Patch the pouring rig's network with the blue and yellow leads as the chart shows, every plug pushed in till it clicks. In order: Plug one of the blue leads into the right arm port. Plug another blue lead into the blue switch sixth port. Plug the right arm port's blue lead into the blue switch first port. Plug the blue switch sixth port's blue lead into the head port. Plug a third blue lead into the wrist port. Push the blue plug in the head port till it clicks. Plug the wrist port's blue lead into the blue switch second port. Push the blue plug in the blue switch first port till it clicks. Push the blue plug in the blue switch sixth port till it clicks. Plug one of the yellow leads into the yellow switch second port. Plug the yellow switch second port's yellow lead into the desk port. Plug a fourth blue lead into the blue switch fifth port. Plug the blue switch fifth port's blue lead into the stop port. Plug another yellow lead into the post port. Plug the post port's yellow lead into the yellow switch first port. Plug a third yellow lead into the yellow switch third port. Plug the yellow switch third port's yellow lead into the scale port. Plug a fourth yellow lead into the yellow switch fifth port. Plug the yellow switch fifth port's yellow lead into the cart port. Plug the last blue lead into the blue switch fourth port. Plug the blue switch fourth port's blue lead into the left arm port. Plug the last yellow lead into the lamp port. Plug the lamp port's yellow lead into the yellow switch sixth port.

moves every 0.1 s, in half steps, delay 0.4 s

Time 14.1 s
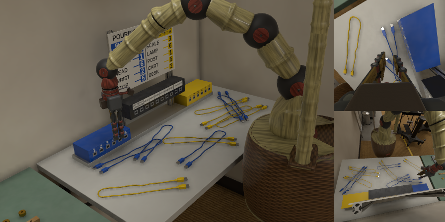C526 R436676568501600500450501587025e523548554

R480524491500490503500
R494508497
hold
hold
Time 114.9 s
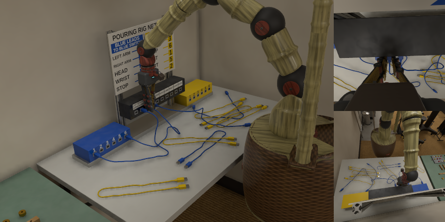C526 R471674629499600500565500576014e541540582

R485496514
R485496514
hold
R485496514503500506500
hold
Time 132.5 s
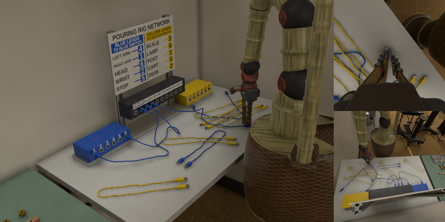C526 R586702633500600500515500401010e594535598

R501502499
hold
hold
hold
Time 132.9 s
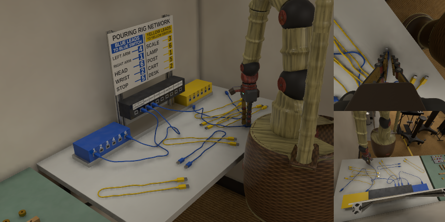C526 R586703633500600500515500401010e593535599

R501500499
R501500501
R500500503
R501498504
R501498504
R500498503
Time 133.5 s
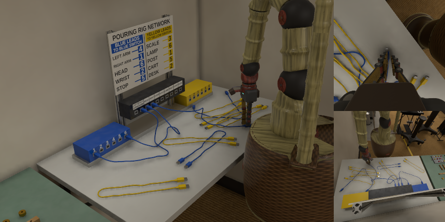C526 R586703633500600500515500401010e593536599

R500498500
hold
hold
hold
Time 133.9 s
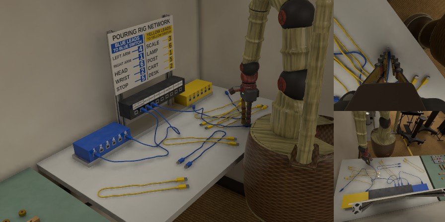C526 R586703635500600500515500401010e593536600

R500500497500500500514
hold
hold
hold
hold
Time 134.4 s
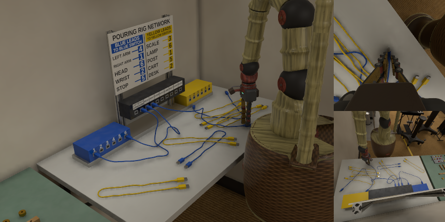C526 R586703635500600500515500401010e593536600

hold
hold
hold
R501498499
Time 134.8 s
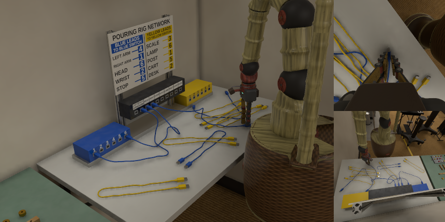C526 R586703635501600500515500401012e593536600

R501498501
R501500501
R500500503
R500500503
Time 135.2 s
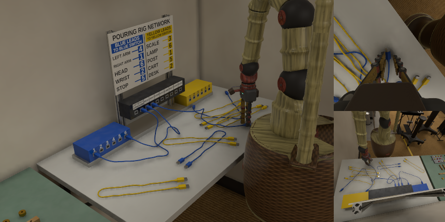C526 R586703635501600500515500401024e593536600

R500500503
R501502501
R501502501
hold
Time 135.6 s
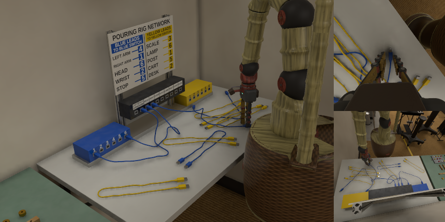C526 R586704636500600500515500401024e593537601

R500498500
hold
hold
hold
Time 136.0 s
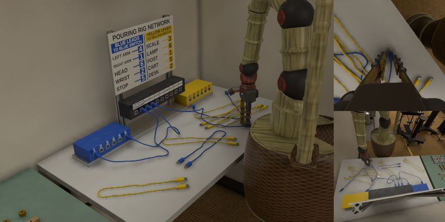C526 R586704636500600500515500401024e593537602

hold
R501496499
R500494500
R500492503
R500490503
R501492501
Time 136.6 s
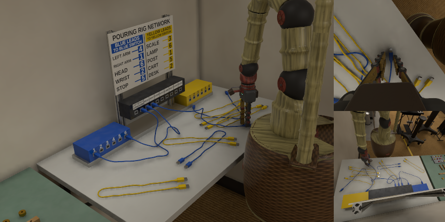C526 R586705637500600500515500401024e593538602

R501492501
R501492501
R500492503
R500494503
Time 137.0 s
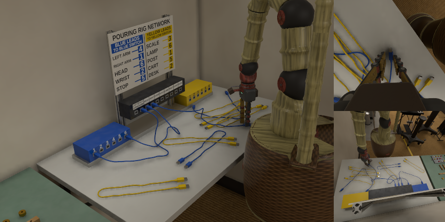C526 R585704638500600500515500401024e593537602

R500494503
R500496503
R500496503
hold
